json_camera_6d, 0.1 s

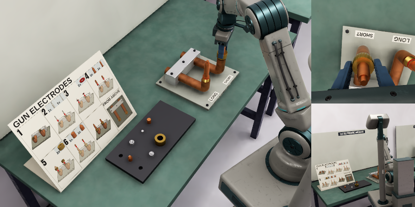R 269 -209 1527, 4 67 74, -39 69 -61, 41. Camera 1979, -3 -66 -75
{"arm": {"position": [0.269, -0.209, 1.527], "rotation": [0.918, 0.268, -0.292, -0.395, 0.691, -0.606], "gripper": 0.041}}

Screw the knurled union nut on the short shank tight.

{"arm": {"position": [0.268, -0.210, 1.527], "rotation": [0.716, 0.502, -0.485, -0.697, 0.553, -0.457], "gripper": 0.031}}
